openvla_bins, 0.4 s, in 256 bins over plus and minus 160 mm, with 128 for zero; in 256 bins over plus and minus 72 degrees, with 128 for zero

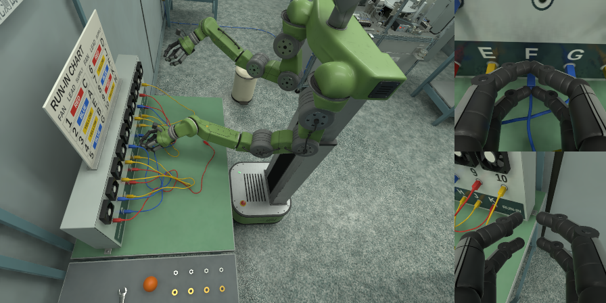R -299 -474 1161, -82 54 20, -40 -78 48, 15, tips 18 -16 147, 18 15 147, -18 16 146, -18 -16 147. L -377 -36 1030, -91 29 31, -7 -83 56, 0, tips 18 4 145, 18 -5 145, -18 -6 146, -18 9 146. Base. Camera 941, 11 -56 -82

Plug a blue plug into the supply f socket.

129 128 128 128 128 128 30 128 128 128 128 128 128 128 128 128 128 128 128 119 128 126 128 128 128 0 128 128 128 128 128 128 128 128 128 128 128 128 128 128 128
